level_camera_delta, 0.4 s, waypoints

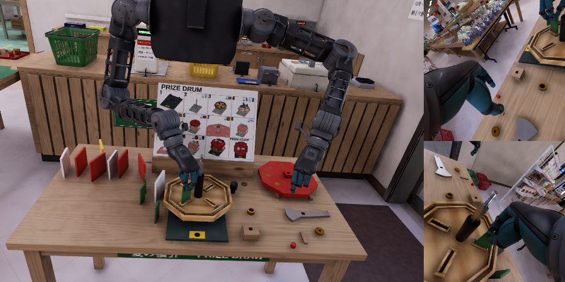R -19 585 773, 3 100 -7, 69 -7 -72, 1, tips 14 38 124, 24 53 126, 6 55 125, -10 42 56. L 334 543 761, 0 100 0, 53 0 85, 30, tips 15 -16 124, 15 -77 125, 7 -43 74, -10 -41 66. Base. Camera 1516, 5 47 88, 99 -10 0

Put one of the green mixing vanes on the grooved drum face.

R500509501500500500499t502514495i498492497m500494497r500500501 L500500500500500500499t500500500i500500500m500500500r500500500
